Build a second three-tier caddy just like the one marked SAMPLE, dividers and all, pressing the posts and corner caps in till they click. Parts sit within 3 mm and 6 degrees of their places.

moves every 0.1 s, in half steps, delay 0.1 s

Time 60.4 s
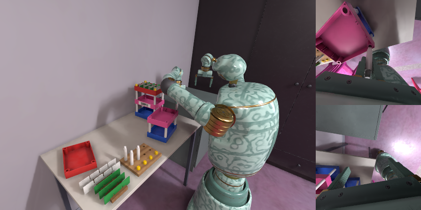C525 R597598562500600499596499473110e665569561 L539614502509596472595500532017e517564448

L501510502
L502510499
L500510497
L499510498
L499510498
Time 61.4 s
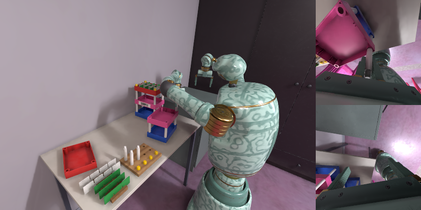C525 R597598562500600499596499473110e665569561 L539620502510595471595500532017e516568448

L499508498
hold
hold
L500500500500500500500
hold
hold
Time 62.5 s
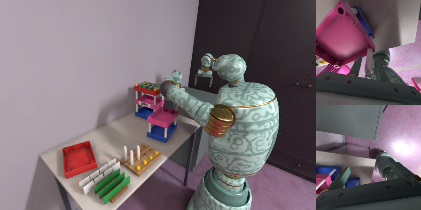C525 R597598562500600499596499473110e665569561 L539620502510595472595500533036e516568448

L502494499
L500484500
L500470500
L499448498
L499436496
L499442491
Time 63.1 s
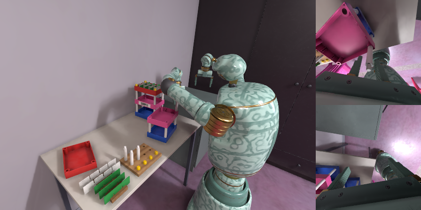C525 R597598562500600499596499473110e665569561 L538613502510595472595500533036e517563448

L492458481
L477476460
L463492438
L453504420
L448514414
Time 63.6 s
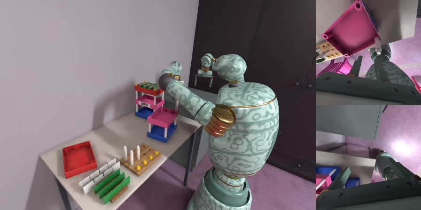C525 R597598562500600499596499473110e665569561 L534604494510596472595500532036e512557440

L446520413
L445524416e449520418
L444528417
L441532417
L444532417
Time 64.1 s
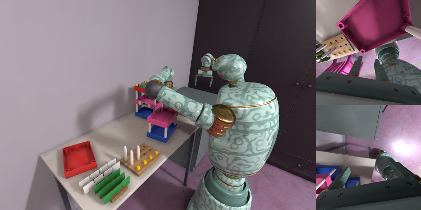C525 R597598562500600499596499473110e665569561 L519610471510596472595500533036e497560417

L445534416
L442536416
L441536417
L440536420
L441534421
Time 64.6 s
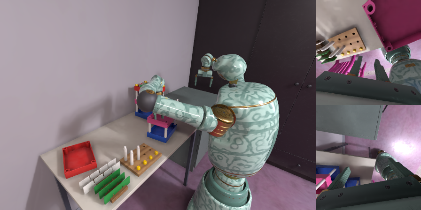C525 R597598562500600499596499473110e665569561 L502620447510596472595500533036e491566389

L444534422
L445534423
L446538421
L446538421
L452534426
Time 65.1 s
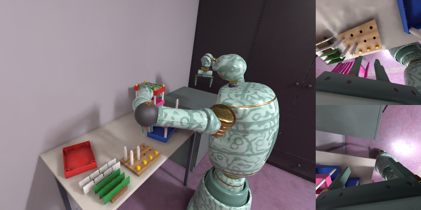C525 R597598562500600499596499473110e665569561 L488629428510595472595499533036e493569372

L459530439
L471526457500500503500
L482518471
L492508486
hold
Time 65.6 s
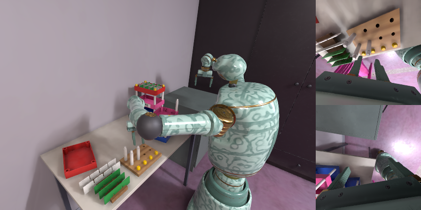C525 R597598562500600499596499473110e665569561 L478637413509596472595500532036e496573361

L500500500
hold
L500504500
L501522502502500499500
L501544502
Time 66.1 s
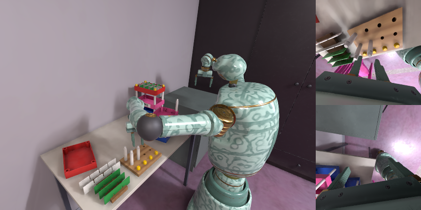C525 R597598562500600499596499473110e665569561 L478638413509596472595500533036e496574361

L500562500
L499564498
L499552498
L500534500
L500514500
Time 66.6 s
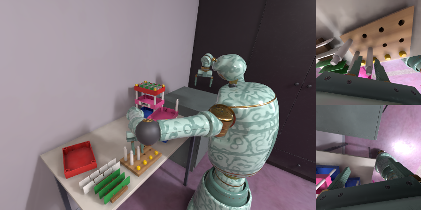C525 R597598562500600499596499473110e665569561 L478653413510596472595500533036e495580362

L500502500
hold
L502500499500500500464
hold
hold
hold
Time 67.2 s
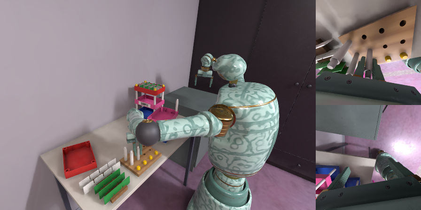C525 R597598562500600499596499473110e665569561 L478654413510596472595500533017e494581363

hold
L500498500
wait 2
L500482500
L503462500
L507448507501506502500
L512440516500512500500
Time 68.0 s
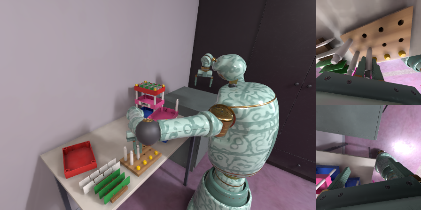C525 R597598562500600499596499473110e665569561 L478650413510596472595500532017e495579362

L515430524499520498500
L518422532500530500500
L521422537500536500500
L521424539500536500500
L520428545500536500500
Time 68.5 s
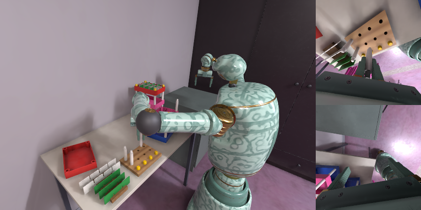C525 R597598562501600499596499473110e665569561 L482631420503596472599500510017e495570366

L522430551500536500500
L522438555499536498500
L522444558500536500500
L521452564500536500500
L522460568500536500500
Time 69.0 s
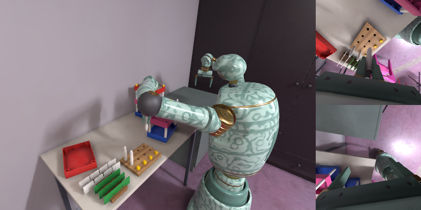C525 R597598562501600499596499473110e665569561 L487614435493596472597500476017e495558378

L522466573500536500500
L522472573501536502500
L521478574501536502500
L521484574502536499500
L520492576502536499500
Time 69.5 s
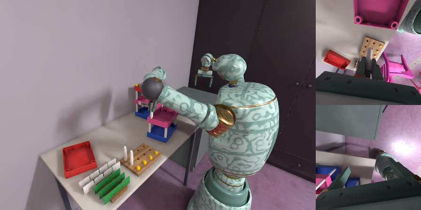C525 R597598562501600499596499473110e665569561 L493605455483595475583500445017e497550396

L521498578501538502500
L521500578501538502500
L521502578502536499500
L523508580502536499500
L523512580501536502500
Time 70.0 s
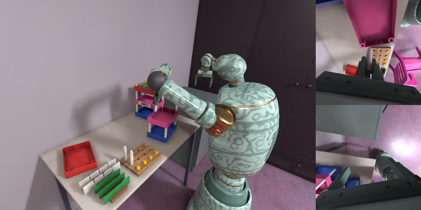C525 R597598562500600499596499473110e665569561 L499604477477596482559500420017e502548414

L524512581501536502500
L525512583503538500500
L524514586503538500500
L524518586503536500500
L522520583501532502500
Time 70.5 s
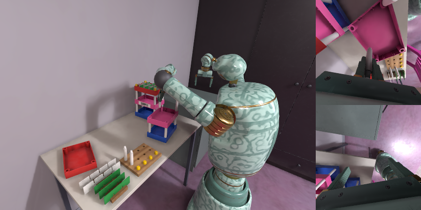C525 R597598562501600499596499473110e665569561 L505608500472596492528500404017e509551432

L519520575501528502500
L513518560502520499500
L506516543502510499500
L501510522
hold
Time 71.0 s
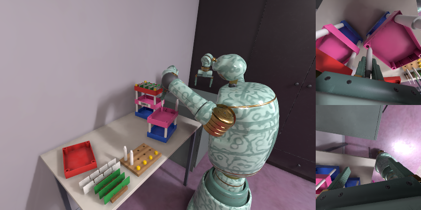C525 R597598562500600499596499473110e665569561 L510613518471596498507500400017e519557446

hold
hold
hold
hold
L497500500
L494504502501500502500
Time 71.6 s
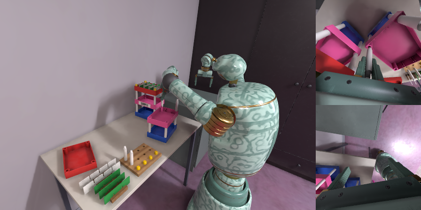C525 R597598562500600499596499473110e665569561 L510613519471596498507500400017e519557447

L494506502500500503500
L498508501
L500510500
L499510498
L499510498
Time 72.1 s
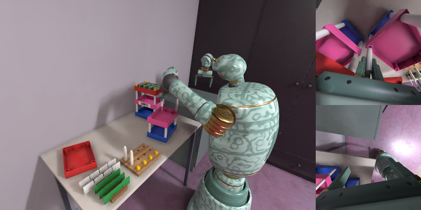C525 R597598562500600499596499473110e665569561 L509615519470595498507500400017e519559448

L500510500
L502510499
L500510500
L499510498
L499510498
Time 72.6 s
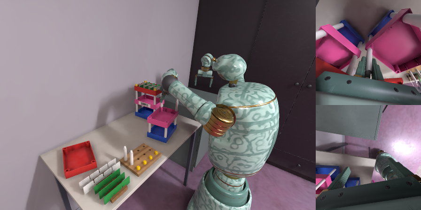C525 R597598562500600499596499473110e665569561 L509619519470595498507500400017e518560448

L500510500e493514497
L500510500
L499510498
hold
hold
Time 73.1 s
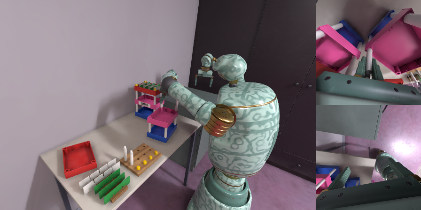C525 R598598562500600499596499473110e665569561 L509620519470595498507500400017e518562448

L500500500
hold
hold
hold
L500500500500500500519
hold
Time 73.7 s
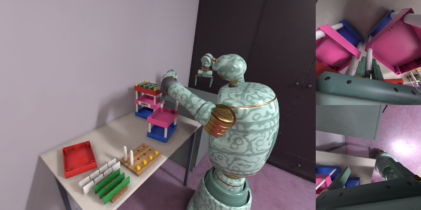C525 R597598562500600499596499473110e665569561 L509620519470595498507500400017e518562448

hold
hold
hold
L499492498
L499480498
L499458498
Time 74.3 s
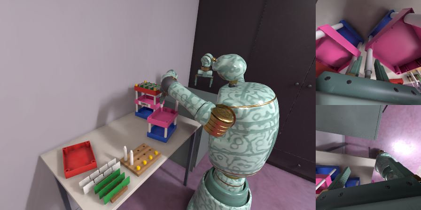C525 R597598562500600499596499473110e665569561 L508620519470595498507500400036e518562448

L500438497
L497438492
L488450487
L474472467500494500500
L460490445500486500500
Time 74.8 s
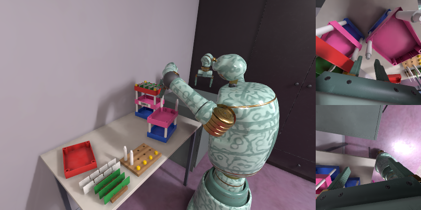C525 R598598562500600499596499473110e665569561 L506606517470595498507500400036e518553444

L448502424500480500500
L443512413500476500500
L444518407499472498500
L444524405499472498500
L449528404499472498500e451518424
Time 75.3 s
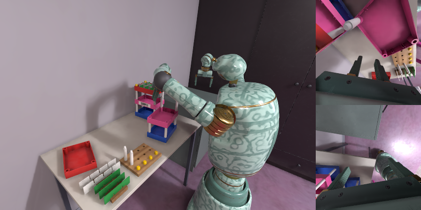C525 R597598562500600499596499473110e665569561 L493607498471595493526501403036e506552429

L451530404499470498500e458520424
L456532404500468500500
L456534404498468501500
L456534401497470500500
L458534400499470498500
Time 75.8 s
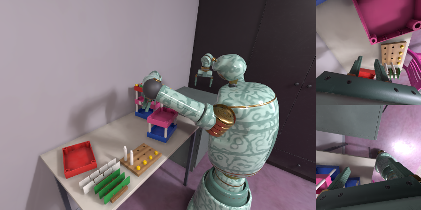C525 R597598562500600499596499473110e665569561 L480616472474596485551501414036e496556407

L458534400500470500500
L458532400499470498500
L460532403499470498500
L463534404498470501500
L465534402498470501500
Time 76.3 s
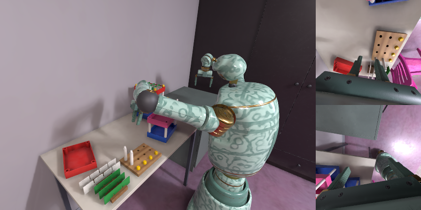C525 R597598562500600499596499473110e665569561 L469625445481596479573500432036e492562385

L466532401500472500500
L471530405500474500500
L478530410500478500500
L486526429497484500500
L490522451497492500500
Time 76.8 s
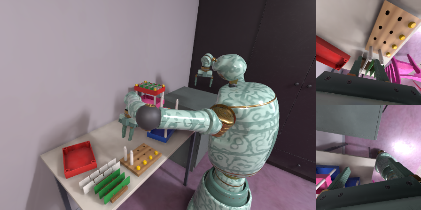C525 R597598562500600499596499473110e665569561 L460634418487596475588500452036e495569366

L495516472500496500500
hold
hold
hold
L500502500
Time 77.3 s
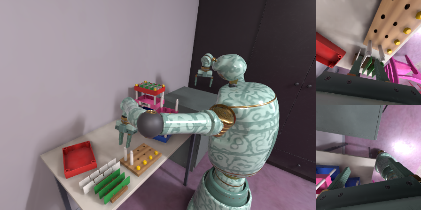C525 R597598562500600499596499473110e665569561 L459638411488596474590500456036e496571361

L500518500498500501500
L500536500
L500554500
L497564500
L497554500
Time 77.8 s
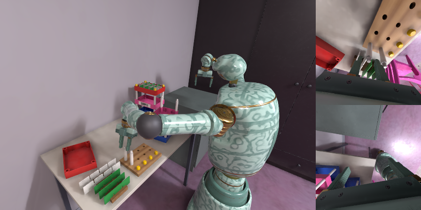C525 R597598562500600499596499473110e665569561 L459645411488596473590499456036e495574362

L500536500
L503518500
hold
hold
L502500499500500500464
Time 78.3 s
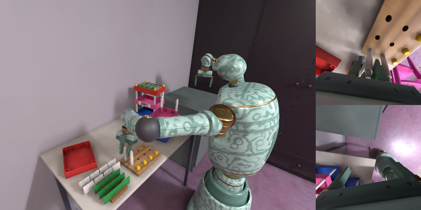C525 R597598562500600499596499473110e665569561 L458654412487596473590500456036e494578364

hold
hold
L500498500
hold
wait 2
L500482497
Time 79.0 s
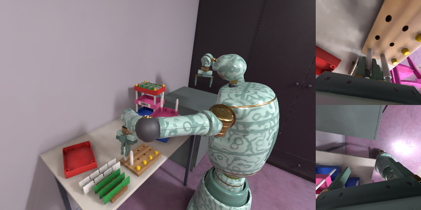C525 R597598562500600499596499473110e665569561 L458654412487596473590500456017e494578364

L502466499
L512460506
L526460519
L540458535
L554456548500500500500
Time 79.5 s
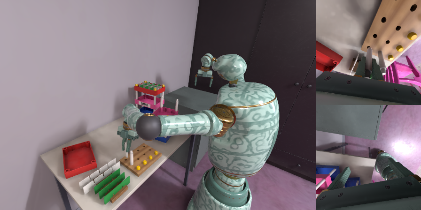C525 R597598562500600499596499473110e665569561 L461647413487596473590500456017e495574363

L566454554
L571452555
L575452557
L575452560
L573452561
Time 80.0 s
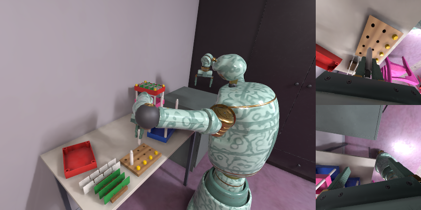C525 R597598562501600499596499473110e665569561 L478634428487595473590500456017e493568372

L574452563
L573454561
L572456559
L573458558
L575460560
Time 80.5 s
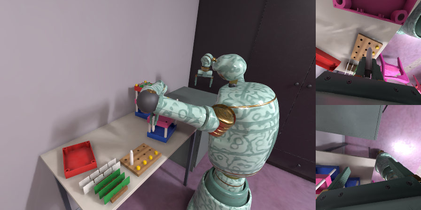C525 R597598562501600499596499473110e665569561 L498622444487595473590500456017e493560389

L571466558502500499500
L563474553
L546488541
L530498525
L517500513
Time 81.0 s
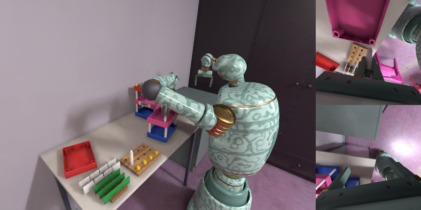C525 R597598562500600499596499473110e665569561 L515614459487595473590500456017e496556407

hold
hold
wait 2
L500500500
L500502503
L499504508
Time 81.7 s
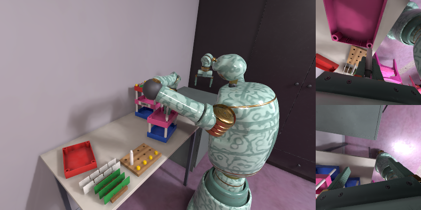C525 R597598562500600499596499473110e665569561 L517614461487596474590500456017e496556409

L499506508
L501508504
L501510502
L502510499
L502510499
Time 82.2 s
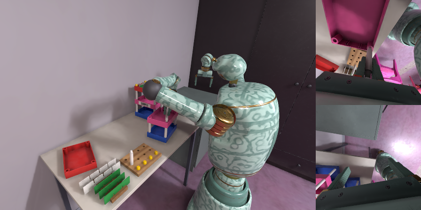C525 R597598562500600499596499473110e665569561 L517617462487596474590500456017e496557410

L500510500
L500512500
L502512499
L502510499
L500510500
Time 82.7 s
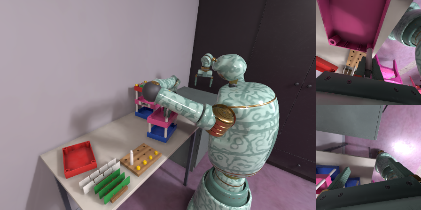C525 R597598562500600499596499473110e665569561 L517620462487596474590500456017e496559411

L501510502
L501512502
L500500500500500500500
hold
hold
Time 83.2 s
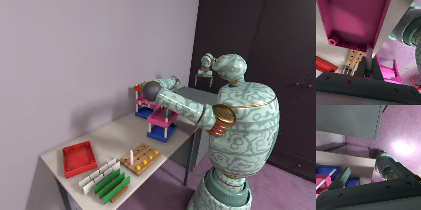C525 R597598562501600499596499473110e665569561 L517620462487595473590500456017e496559411

hold
hold
hold
L500500500500500500519
hold
hold
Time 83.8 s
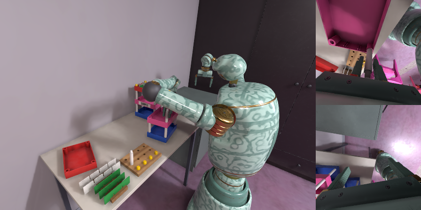C525 R597598562500600499596499473110e665569561 L517620462487595473590500456036e496559411

hold
L502498499
L502484499
L502464499
L502446499
L502434499
